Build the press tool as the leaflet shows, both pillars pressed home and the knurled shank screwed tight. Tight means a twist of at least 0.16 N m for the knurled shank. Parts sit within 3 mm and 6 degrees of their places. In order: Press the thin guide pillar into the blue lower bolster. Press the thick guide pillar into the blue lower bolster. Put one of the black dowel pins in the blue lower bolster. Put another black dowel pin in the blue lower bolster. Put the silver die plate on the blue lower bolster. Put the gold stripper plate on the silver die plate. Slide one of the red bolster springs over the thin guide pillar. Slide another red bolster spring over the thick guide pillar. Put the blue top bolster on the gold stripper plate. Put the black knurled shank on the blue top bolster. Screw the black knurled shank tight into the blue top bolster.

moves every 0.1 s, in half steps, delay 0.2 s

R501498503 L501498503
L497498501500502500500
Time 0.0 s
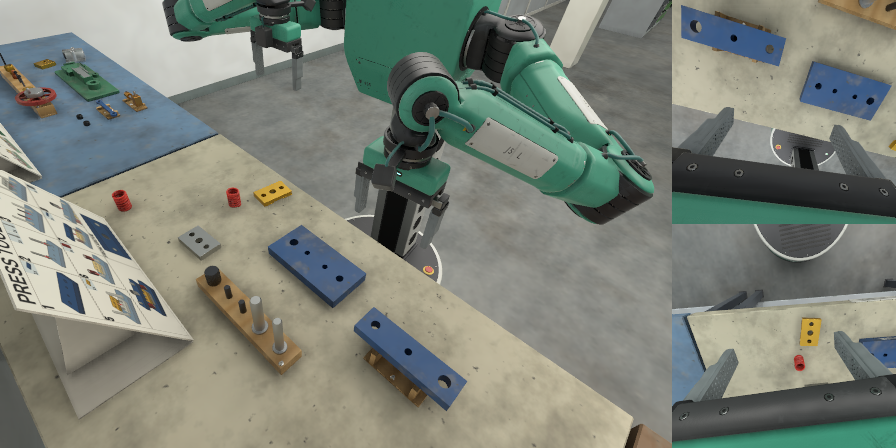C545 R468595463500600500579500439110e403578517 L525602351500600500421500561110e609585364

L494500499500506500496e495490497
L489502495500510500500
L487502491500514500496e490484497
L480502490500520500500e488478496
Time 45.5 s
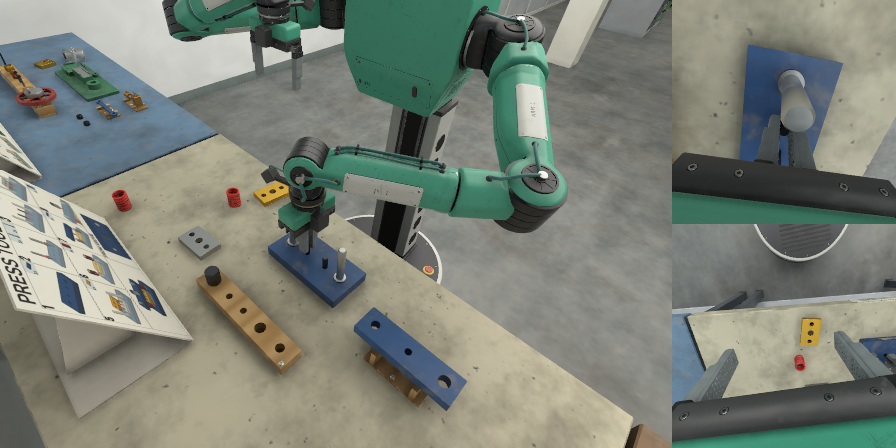C545 R468595463500600500579500439110e403578517 L490649380500600501569500573010e582596367

hold
L502498501
hold
hold
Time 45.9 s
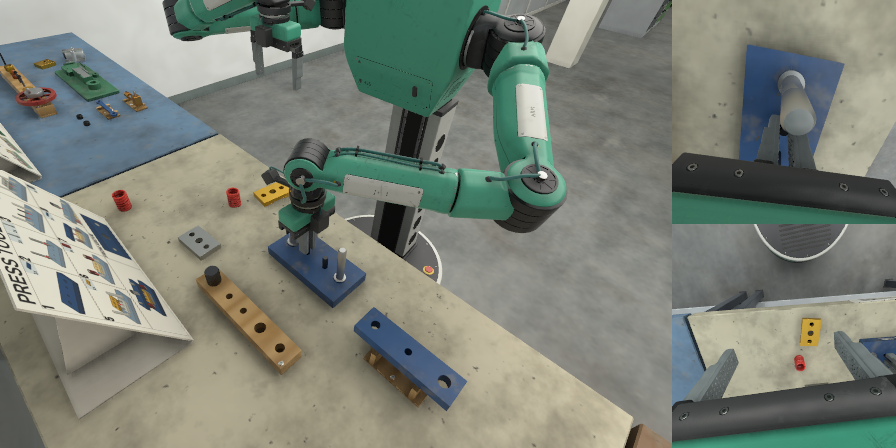C545 R468595463500600500579500439110e403578517 L490650380500600500569500573010e582596367

hold
hold
hold
L502500501500500500516
hold
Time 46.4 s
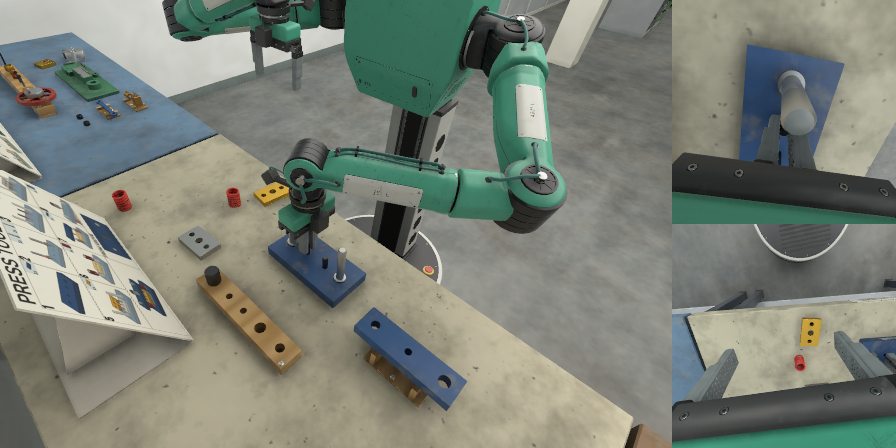C545 R468595463500600500579500439110e403578517 L490650380500600500569500573010e582596367

hold
hold
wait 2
R498500495500504500500e499496502 L501488503
R494504486500508500500e498488504 L502478501
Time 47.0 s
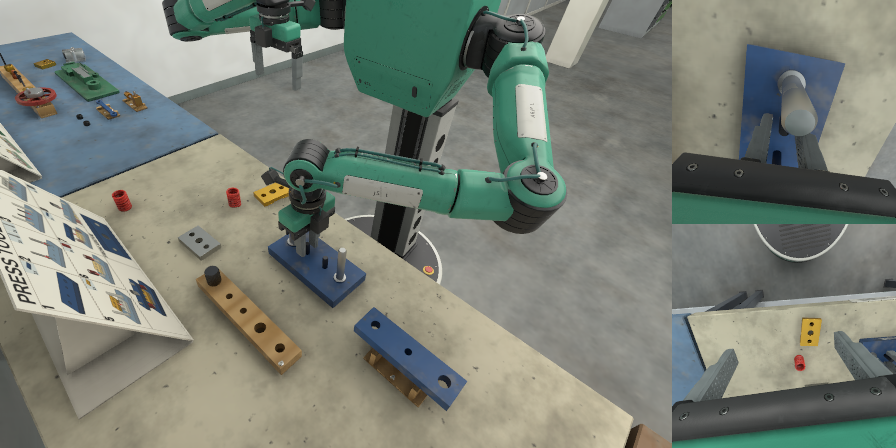C545 R468595463500600500579500439110e403578517 L490650380500600501569500573026e582596367

R491508478500512500500e497480505 L502468501
R486508470500516500496e497472505 L504460502
R481512461500520500500e497464505 L504450502
R478514455499524502500e499460502 L502442501
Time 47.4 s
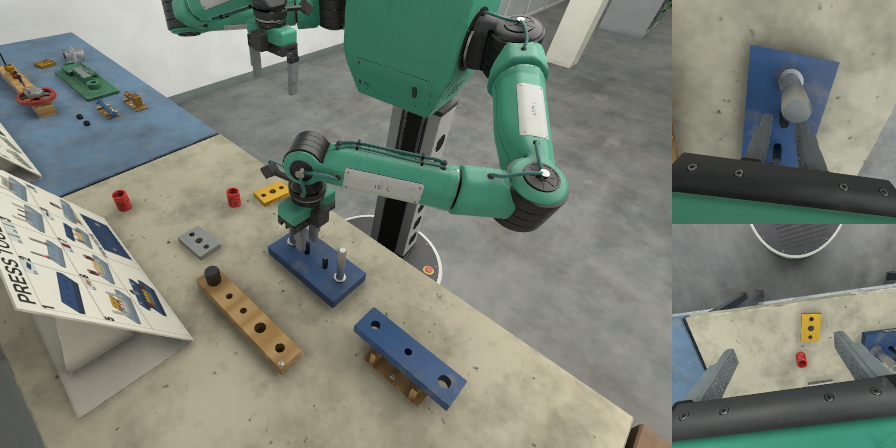C545 R465596458500600501573500432106e402573518 L490643380500600500569500573026e582594366

R474516446497528501500e502458496 L500428500e491466495
R470522440498530499495e504474488 L504424502
R464524434500534500500 L514424489498500499500e502470492
R462520429499536502497 L523422472498500499505
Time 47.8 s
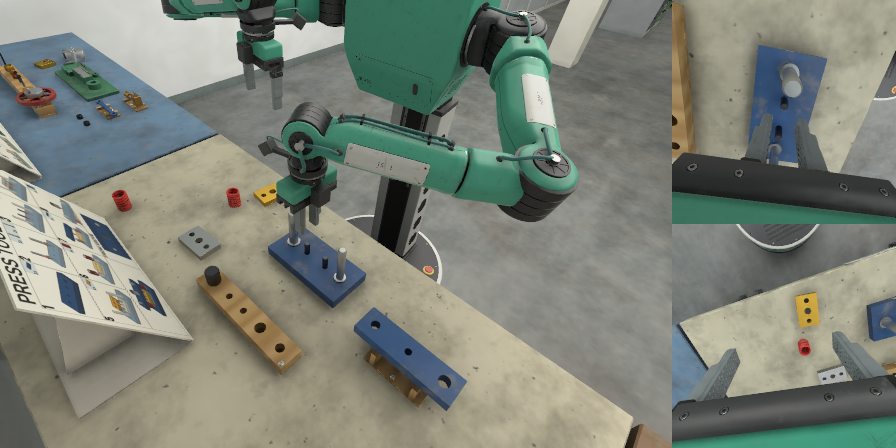C545 R459601446500600501558500418101e403566517 L490629380500600500569500573026e581587365

R467524429497536501500 L541448456
R467528432497536501497 L556476443500500500506
R466524431499536502500 L560490434
R466524431500536500500 L560498434500500500507
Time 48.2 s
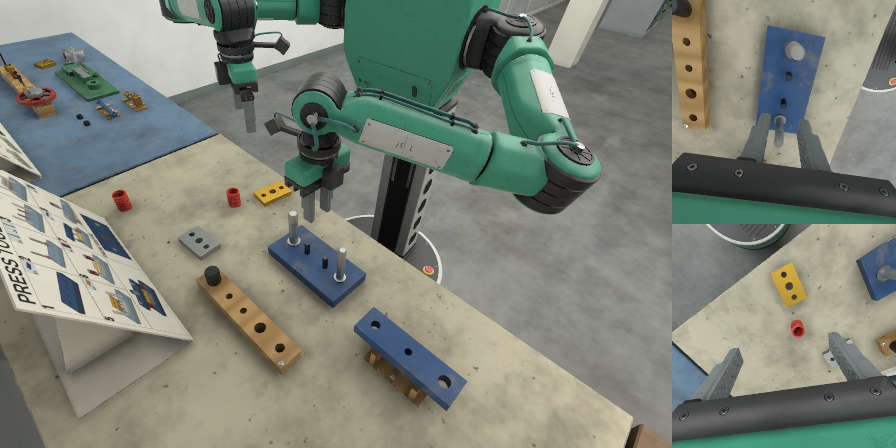C545 R450606430500600500533500406095e405566509 L498618371500600500569500573038e589581363

R466526431498536499500 L558500435
R466526431497536501495 L558498435500500500507
R466526431499536502500 L557498437
R466528431499538502497 L558496435500500500507e547490501
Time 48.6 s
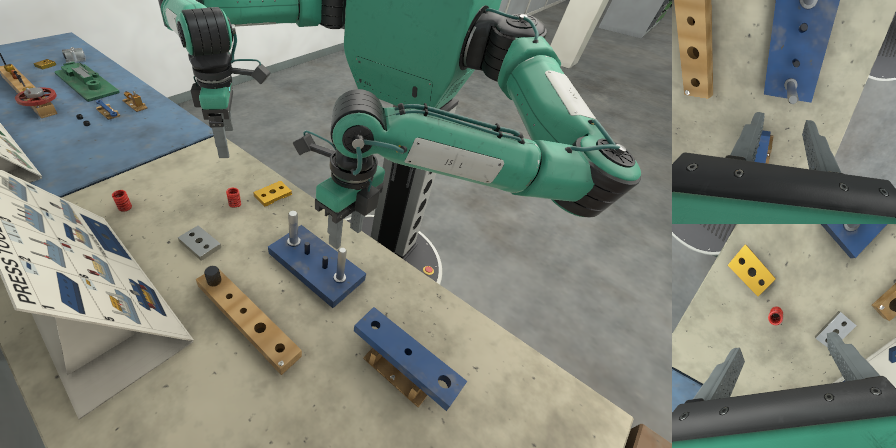C545 R442612415501600500506500400090e408569500 L511618356500600500569500573052e602580363

R466534434499538502500 L558496435
R467542436499536502497 L558496435498500499506
R471552443497536501500 L558498435
R475562452497536501500 L557498437498500499506
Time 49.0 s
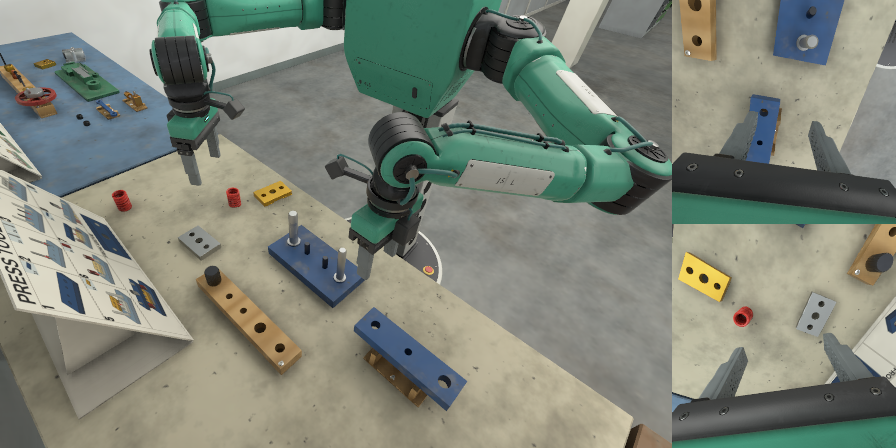C545 R435619399500600501478501402084e413572490 L523617341500600500569500573065e613579363

R481566463497534501500 L555496440
R485568472499532502496 L551496443500500500505
R491564482500530500500 L544496448e514492503
R496558491498526499500 L539496455498500499503
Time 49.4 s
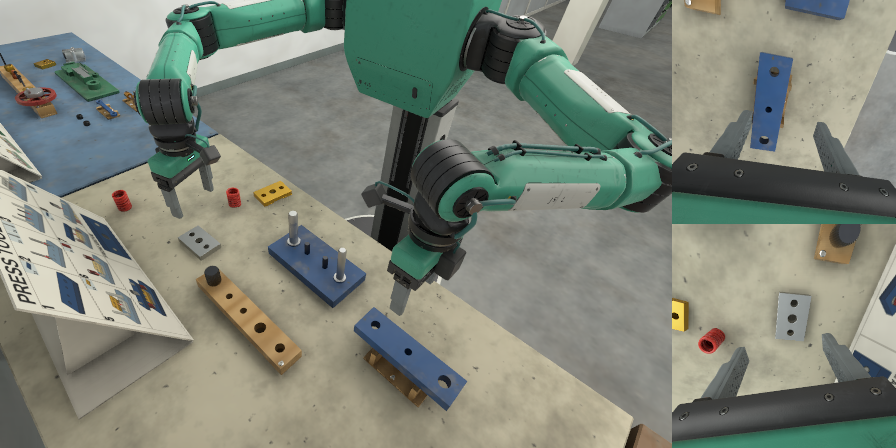C545 R430633390500600501453500412080e418578483 L536617327500600500569500573076e620578364

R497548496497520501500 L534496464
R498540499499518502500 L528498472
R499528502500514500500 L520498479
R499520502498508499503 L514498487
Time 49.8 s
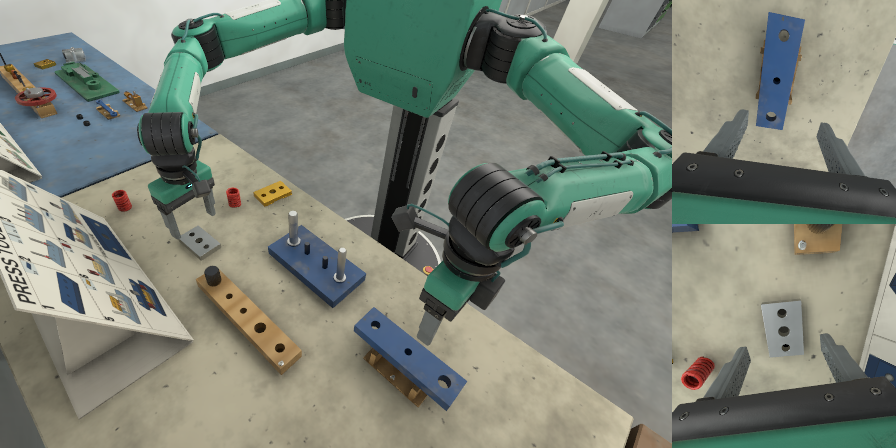C545 R429645388500600500439500421080e420584481 L543617318500600500569500572079e623577365

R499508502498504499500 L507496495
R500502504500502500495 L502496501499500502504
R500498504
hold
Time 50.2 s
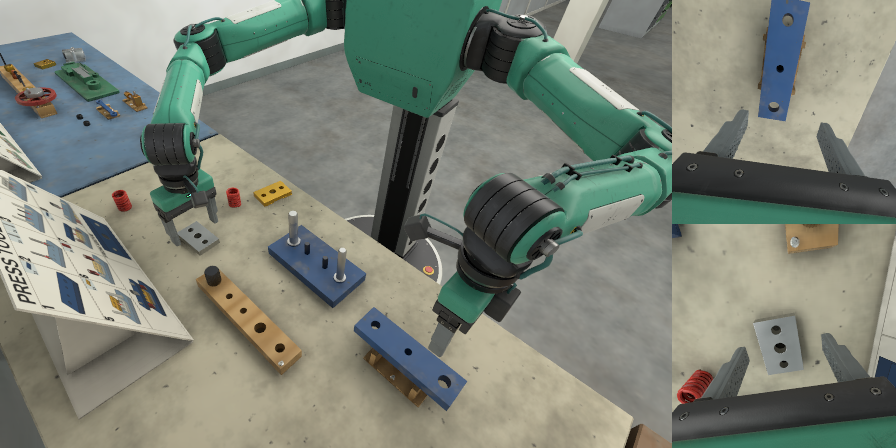C545 R429648388500600500435500424078e420585481 L545617315500600500569501573080e624577365

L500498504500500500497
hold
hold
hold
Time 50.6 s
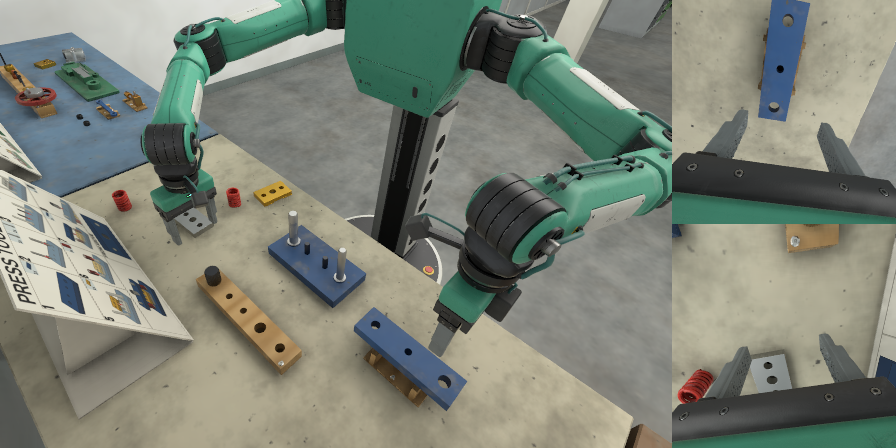C545 R429648388500600500435500424078e420585481 L545617315499600500569501573080e624577365

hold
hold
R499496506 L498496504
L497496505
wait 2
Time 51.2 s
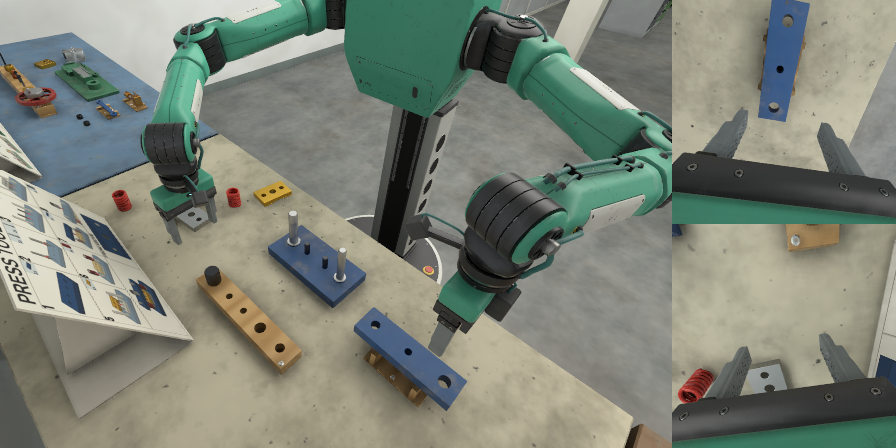C545 R429648388500600500435500424078e420585481 L545617316499600500569501573080e624577365

hold
R498498513
R492498525500498500503
R482498540500496500500
R476498551500494500494
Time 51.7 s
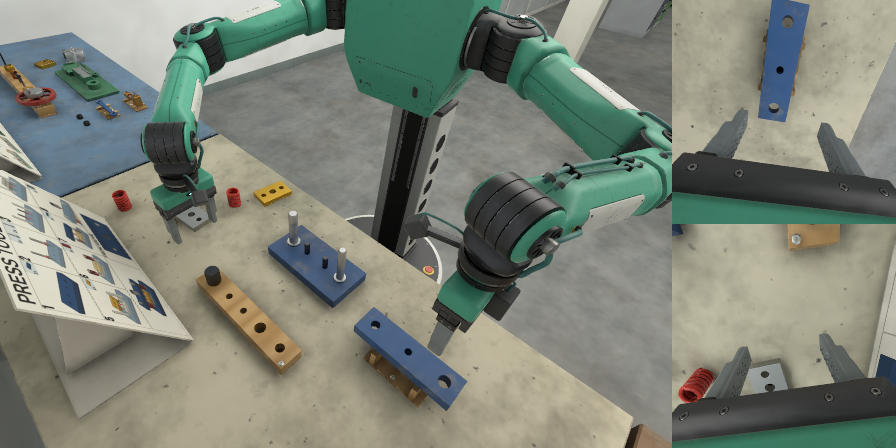C545 R428647390500600500435500424081e418585483 L545617316499600500569501573080e624577365

R474500556500494500500
R473502558500494500500
R475508557500494500500
R478516552
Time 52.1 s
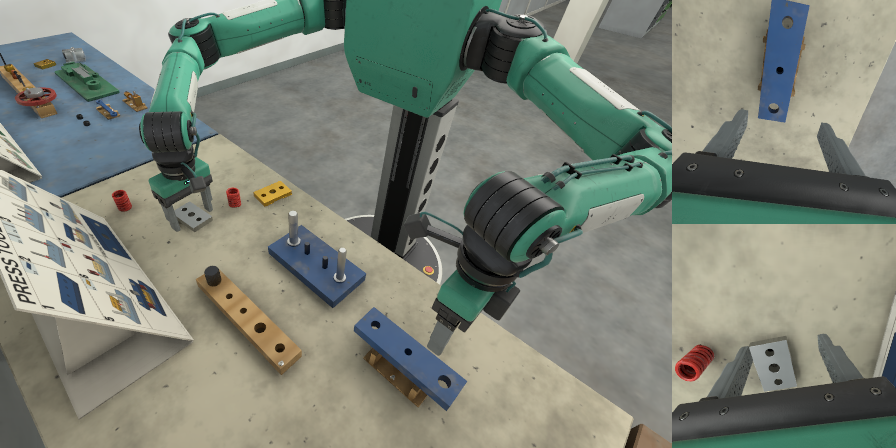C545 R423648400499600500439500421075e412585495 L545617316499600500569501572080e624577365

R485532535
R491546518500500500503
R496542507
R500526504
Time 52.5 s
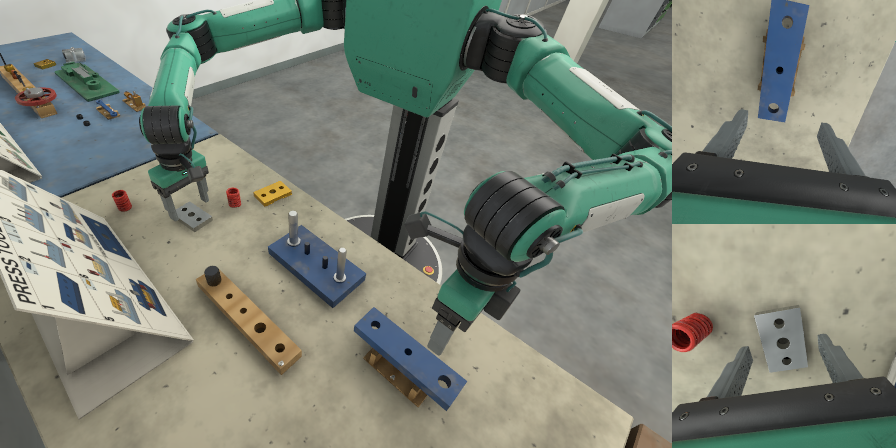C545 R419653409499600500441500420075e409588502 L545617316499600500569501573080e624577365

R501512503500500500495
hold
hold
hold
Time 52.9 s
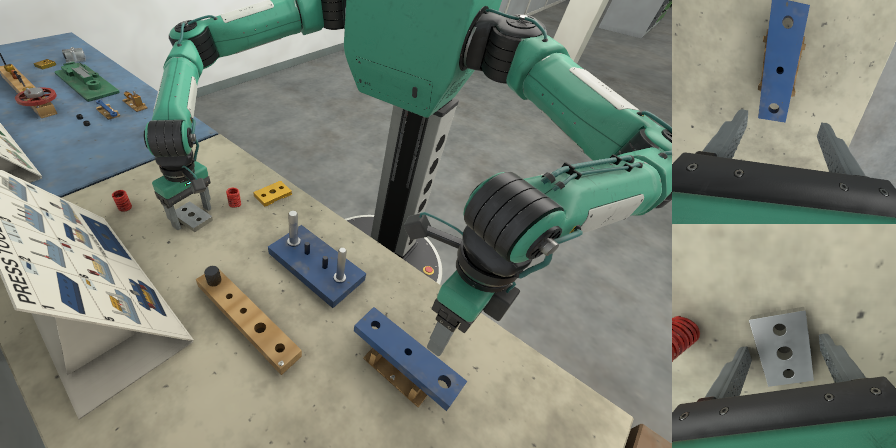C545 R419659409499600500441500420073e410590502 L545617316499600500569501573080e624577365

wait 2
R501498503498500499460
R501498503498500499460
R501498503500500500460
R501498503500500500490
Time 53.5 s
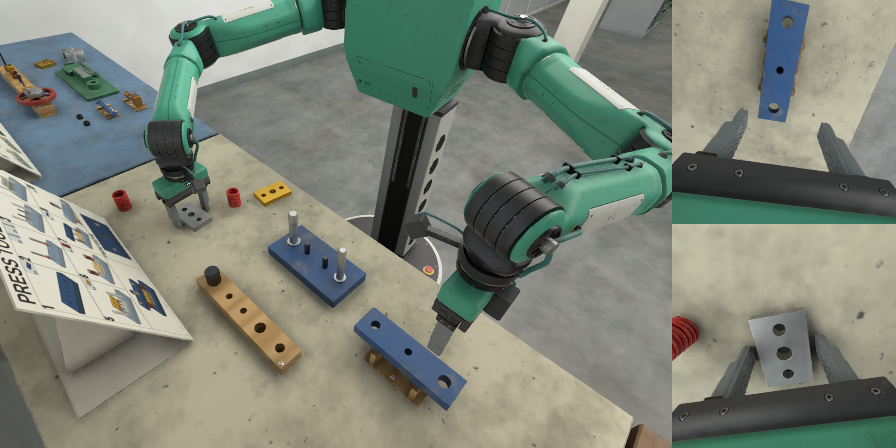C545 R419659409500600500441500420054e410590502 L545617316499600500569501573080e624577365

R501498503500500500490
R501498503500500500490
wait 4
R499492502
R499482502
R499472502
R501464503 L501496503
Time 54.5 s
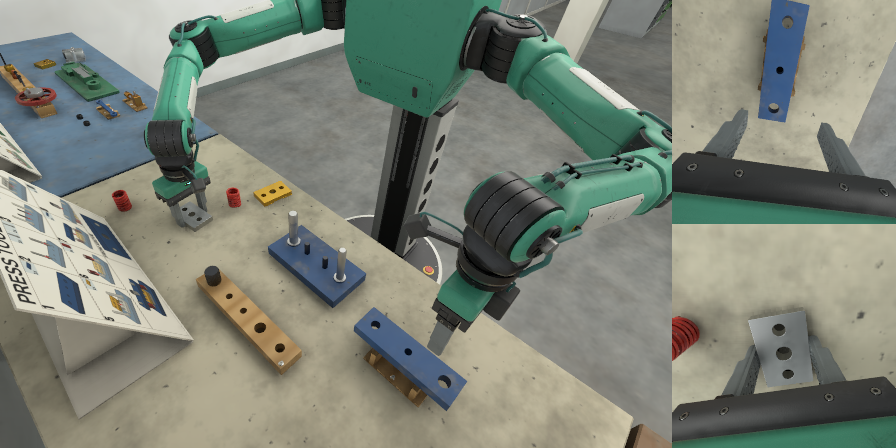C545 R419658409500600500441500420054e410590502 L545617316499600500569501573080e624577365

R504454500500502500500
R507448499
R513446496
R522444493500502500500
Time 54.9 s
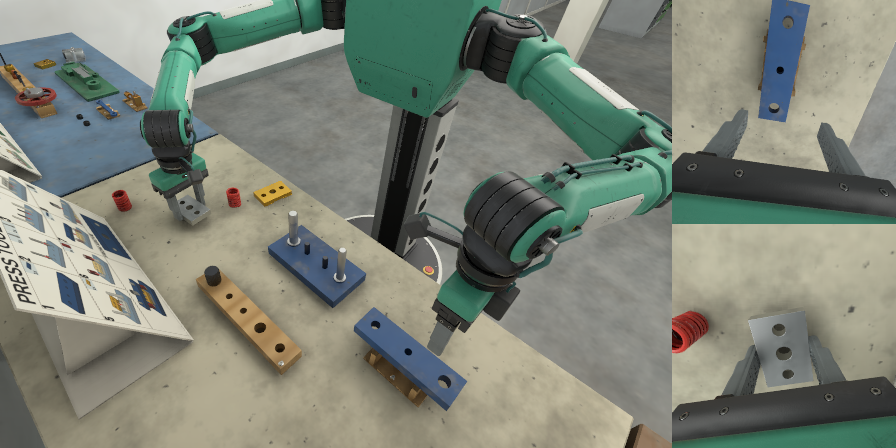C545 R419650409500600500440500420054e409586502 L545617316499600500569501573080e624577365

R535444489
R547450483500502500500
R557458477
R563466474500502500500
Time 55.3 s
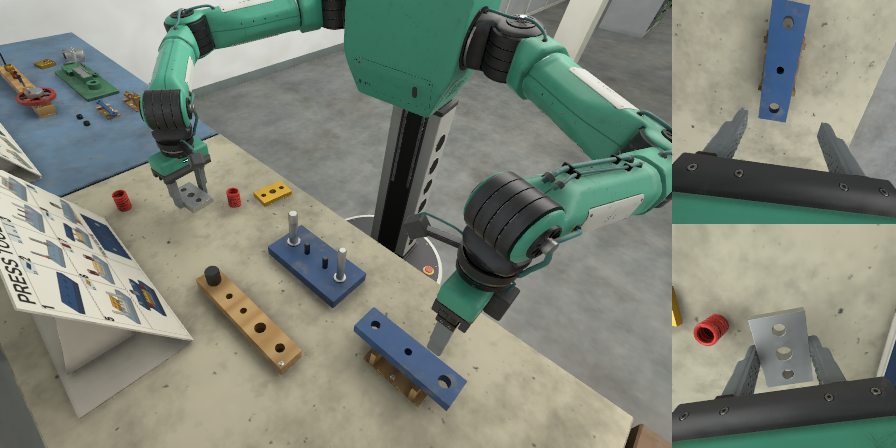C545 R425639407500600500439500421054e410581498 L545617316499600500569501573080e624577365

R568470472500502500500
R569470470500502500500
R568472472500502500500
R568472472498502499500
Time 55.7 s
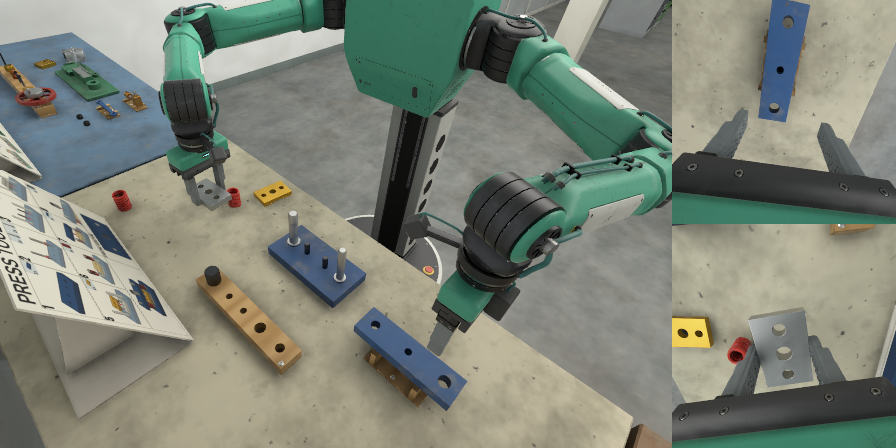C545 R439633400500600500438500422054e414579489 L545617316499600500569501573080e624577365

R568472472498502499500
R565474473500504500500
R566476471
R569478470
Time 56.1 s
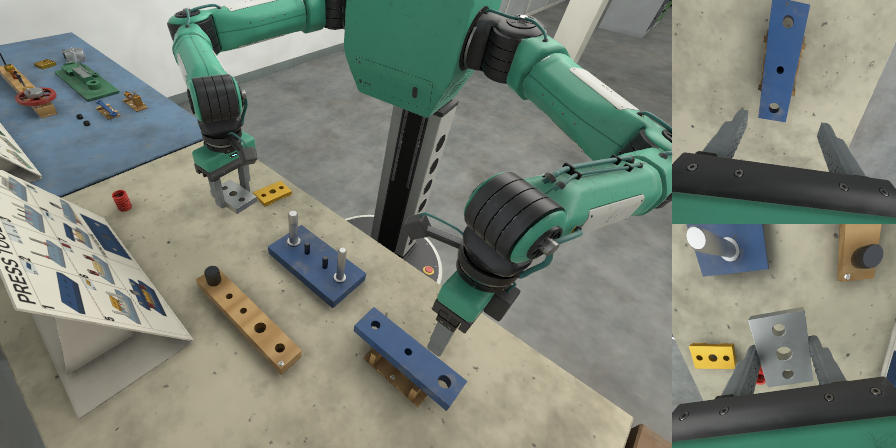C545 R454628393500600500436500423054e420577479 L545617316499600500569501573080e624577365

R570482473498502499500
R571486475
R570490473500502500500
R570492473500502500500
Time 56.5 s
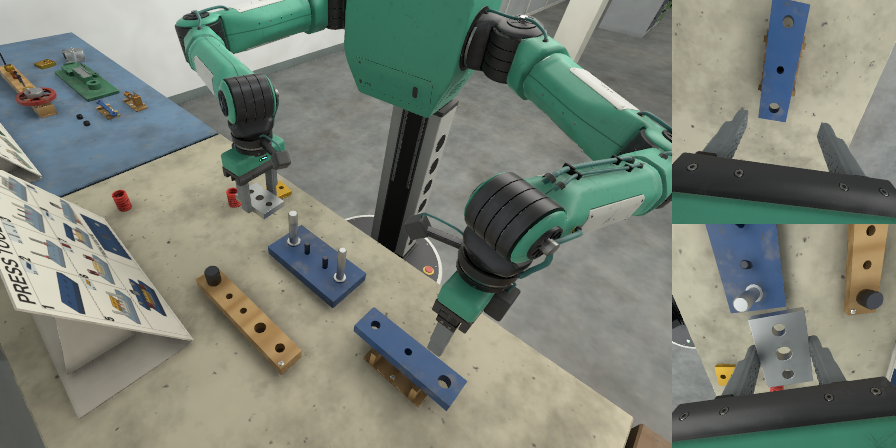C545 R469624386500600500435500424054e429576469 L545617315499600500569501573080e624577365

R570494473500502500500
R567498474498502499500
R562510475498502499500
R553526480
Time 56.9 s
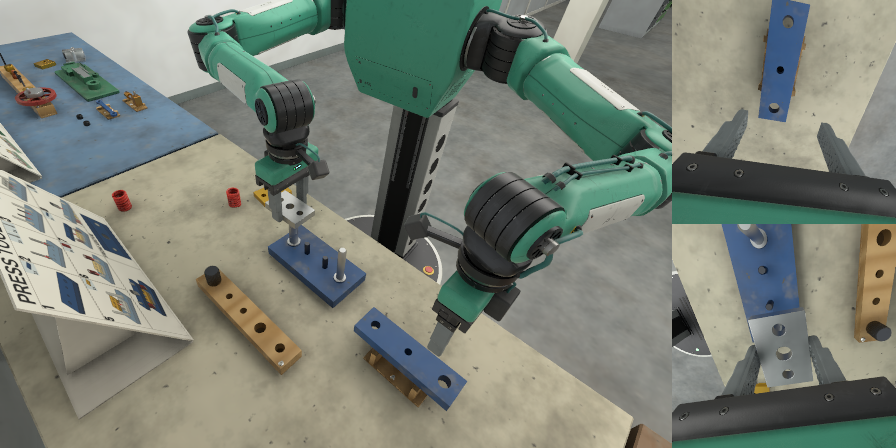C545 R485624379500600501434500425054e440575459 L545617315499600500569501573080e623577365

R533540488500502500500
R513548497
R501546503498502499500
R500538504498502499500
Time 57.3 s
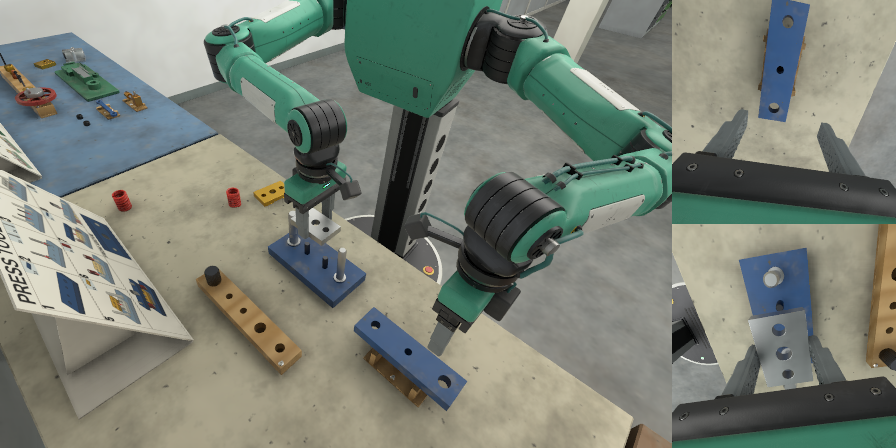C545 R495631375500600501433501426054e446580455 L545617315499600500569501573080e623577365

R500532504
R503528504
R503520504
R500512504
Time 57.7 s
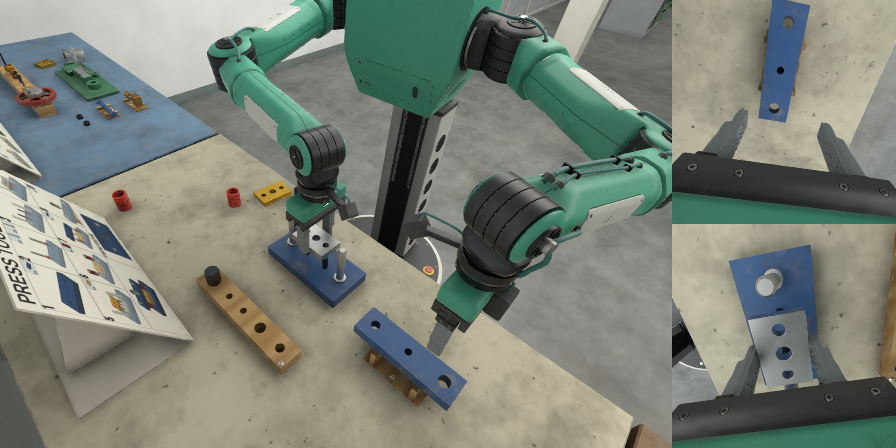C545 R494641375500600500432500427054e447584455 L545617316499600500569501572080e623577365

R498504504500502500500
hold
R501494503
hold
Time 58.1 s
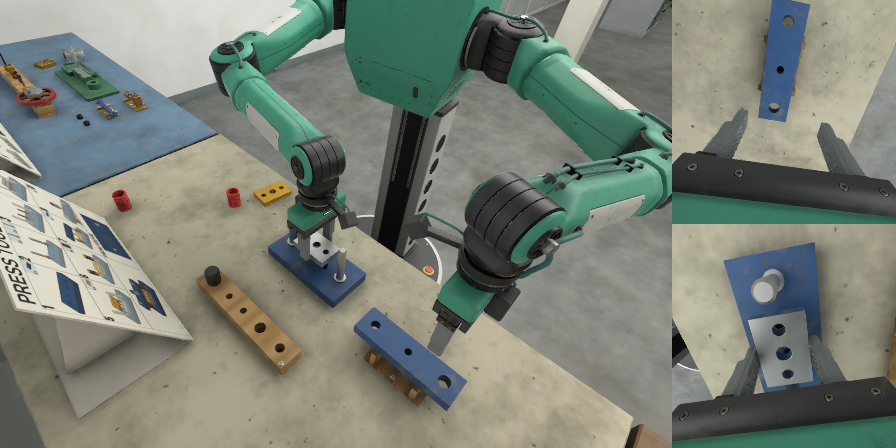C545 R495644375500600501431501427054e447585455 L545617316499600500569501573080e623577365

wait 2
R498496504
R497498505497498501500
R499502506
R499504506
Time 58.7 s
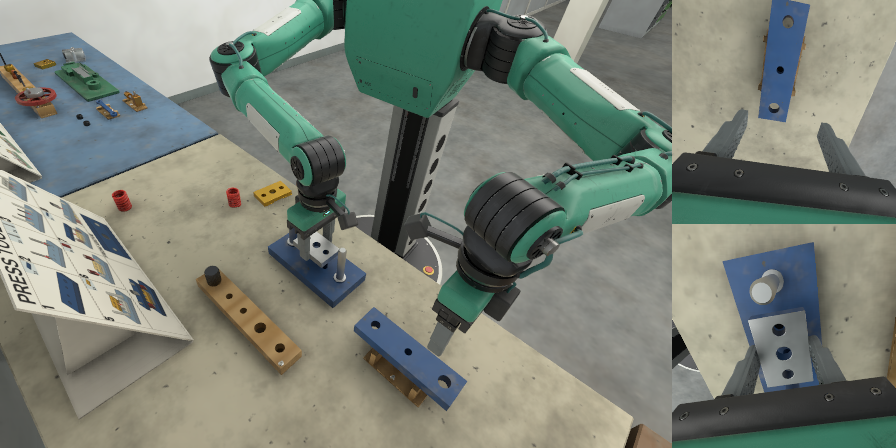C545 R495644375500600500432500427054e447585456 L545617315499600500569501573080e623577365

R500506504
R501506503
R501506503
R498506504
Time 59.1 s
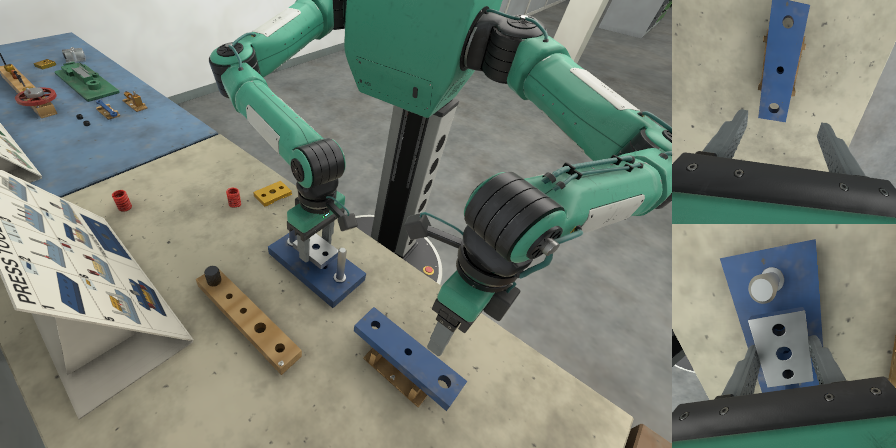C545 R494646375500600500432500427054e447586456 L545617316499600500569501573080e623577365

R500506504
R501506503
R501506503
R501506503
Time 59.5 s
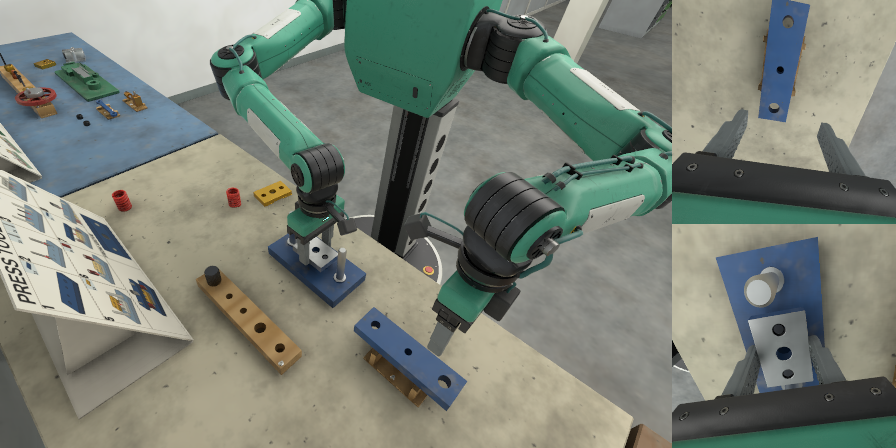C545 R494649375500600500432500427054e447588456 L545617316499600500569501573080e623577365

R498506504
R498506504
R498506504
R501506503
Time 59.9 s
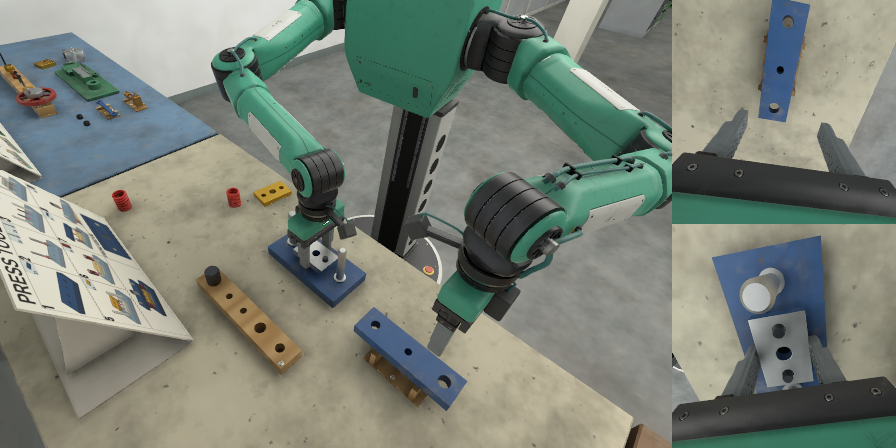C545 R494651375500600500432500427054e447589456 L545617316499600500569501573080e623577365

R501504503
hold
hold
R498500504500500500516
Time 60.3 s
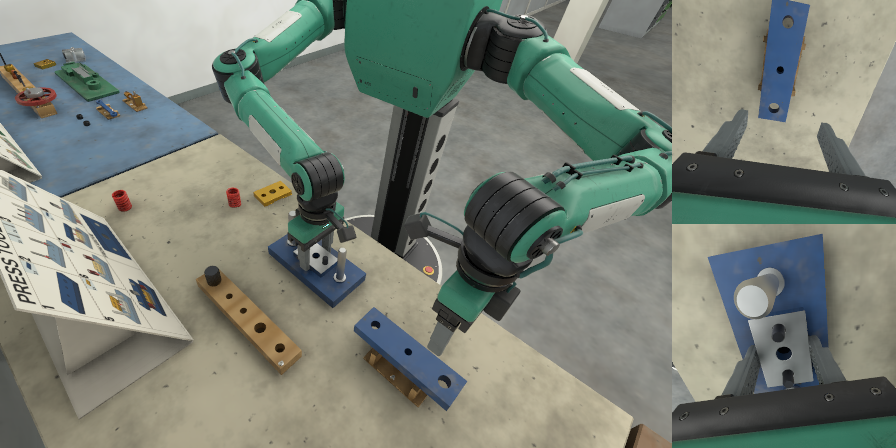C545 R495653375500600500432500427054e447590456 L545617316499600500569501573080e623577365

hold
hold
hold
hold
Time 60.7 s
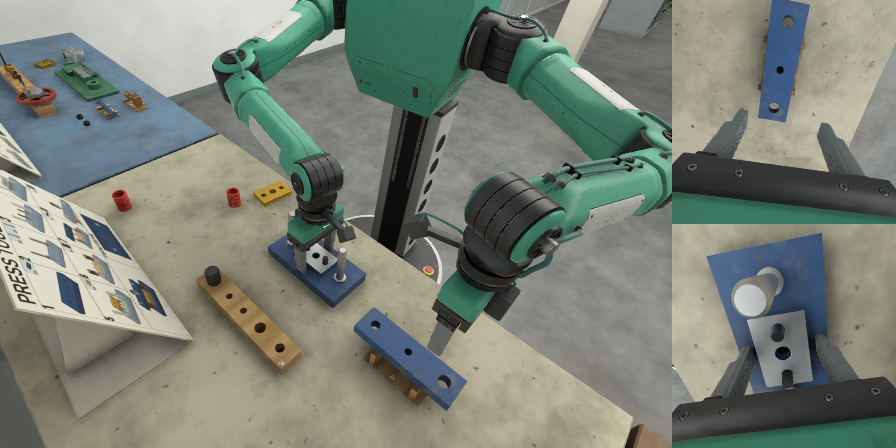C545 R494653375500600500432500427070e447590456 L545617316499600500569501573080e623577365

hold
R501494503
R501486503
R501476503
R500470504
R500466504
R499460502
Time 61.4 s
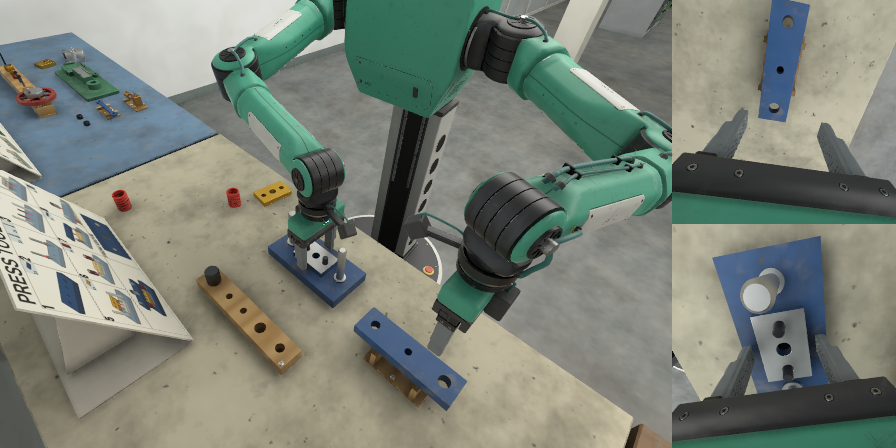C545 R495649375500600500432500427070e447588456 L545617316499600500569501573080e623577365

R501452503
R501446503
R499440502
R498434504500500500504
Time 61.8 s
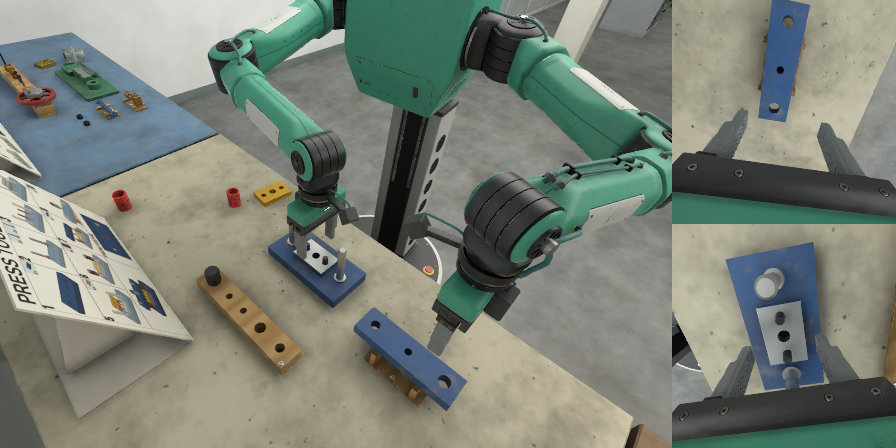C545 R495639375500600500432500427070e446582456 L545617316499600500569501573080e623577365

R495430509500492500500
R494434517500480500497
R485448535500472500500
R473464553500466500500
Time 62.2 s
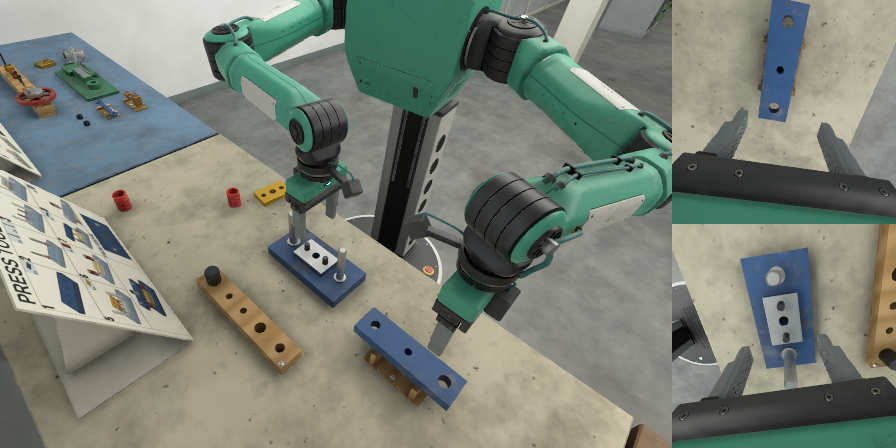C545 R494625377500600499437499422071e444575456 L545617316499600500569501573080e623577365

R467482564500462500500
R466494566500462500500
R466500566502462501500
R468500567502462501504
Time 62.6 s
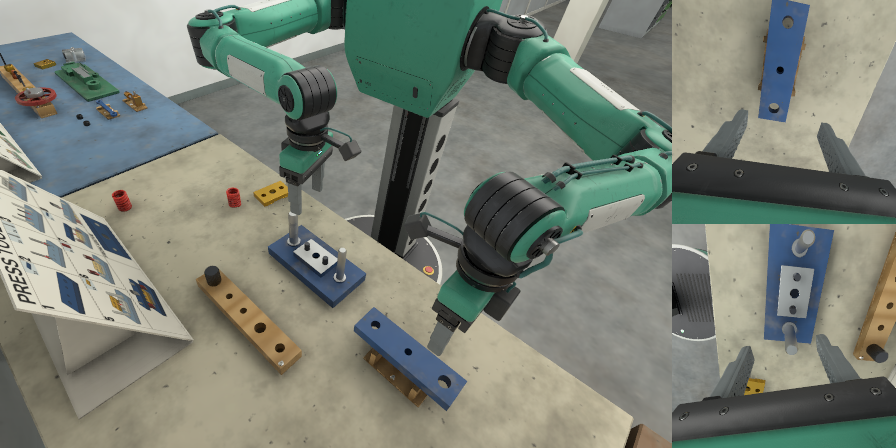C545 R487620389500600499461499408071e433573465 L545617316499600500569501573080e623577365

R467502569503462499500
R467502569503464499497
R467502569500464500500
R467500569500462500500
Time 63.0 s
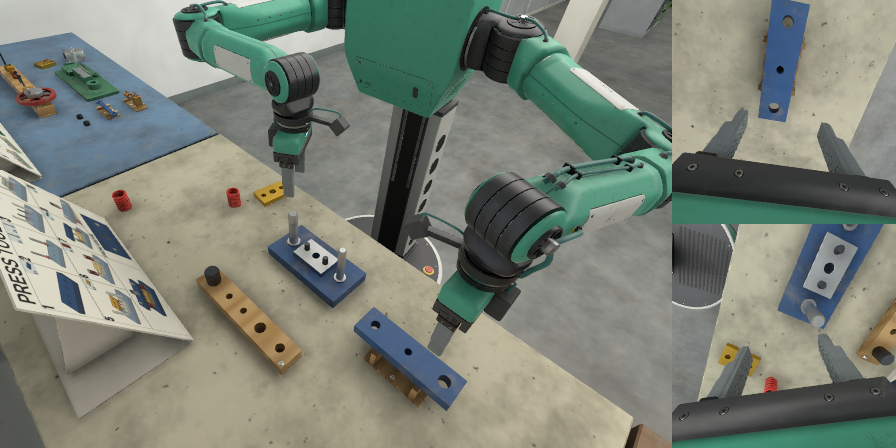C545 R480621403500600500489500401075e422574476 L545617316499600500569501573080e623577365

R467500569502462501500
R468502567502462501500
R468506567503462499500
R469512565501464498500
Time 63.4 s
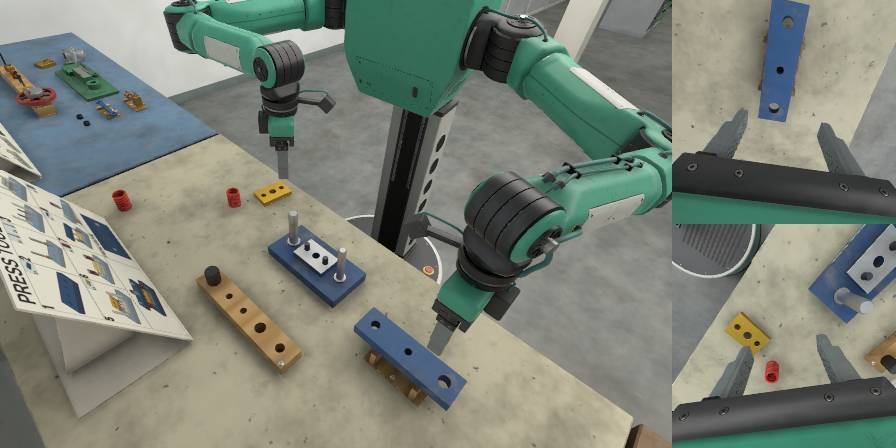C545 R473621418499600499518499402072e413574489 L545617316499600500569501573080e623577365

R469524561500464500504
R473536553502462501500
R479548541502464501497
R485556529500468500500
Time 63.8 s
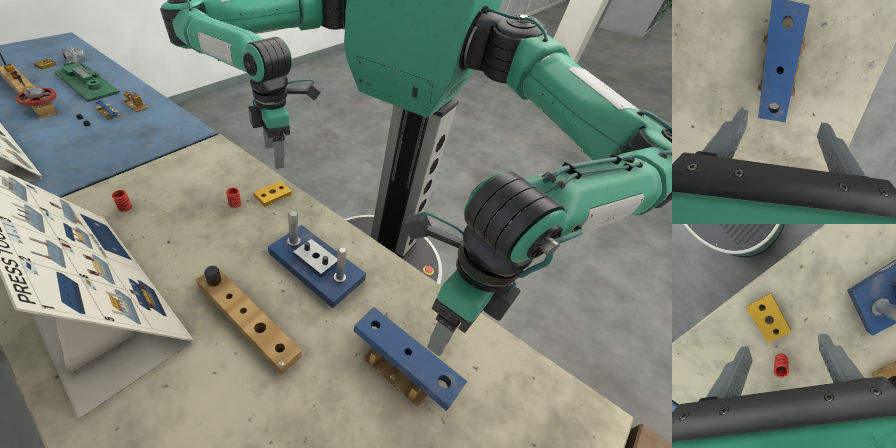C545 R467627430500600500545500411076e407577502 L545617316499600500569501573080e623577365

R492556516500474500500
R496552507500482500500
R500546504500490500500
R501540503
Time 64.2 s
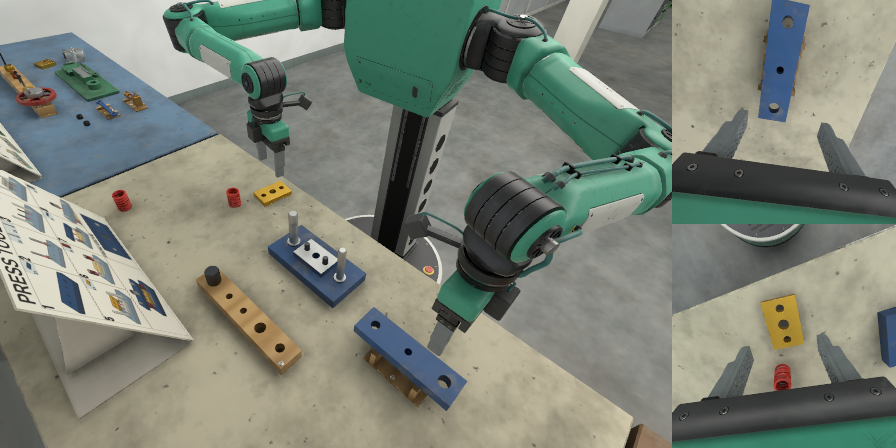C545 R464639434500600500562500422073e406583507 L545617316499600500569501573080e623577365

R501534503
R499528502
R499520502
R500514504
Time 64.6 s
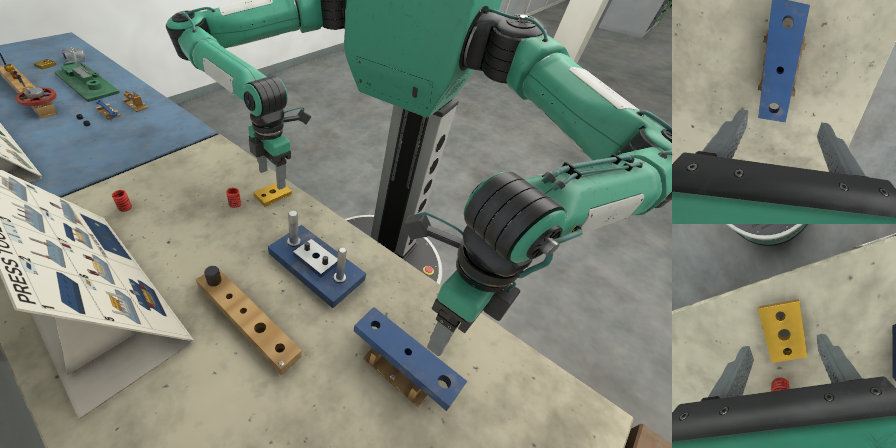C545 R464647434500600500564500423073e407587507 L545617316499600500569501573080e623577365

R501506503
hold
hold
hold
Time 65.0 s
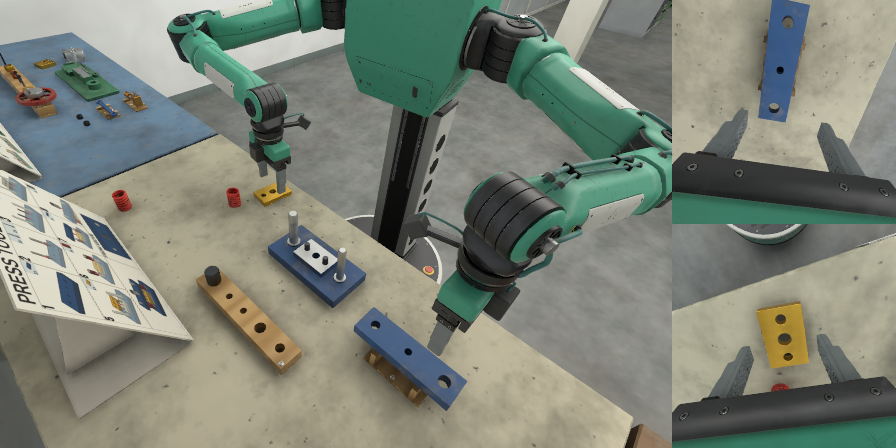C545 R464649434500600500564500423073e407588507 L545617316499600500569501573080e623577365

R499510502500500500503
R499522502500500500495
R499528502
R498530504
R498530504
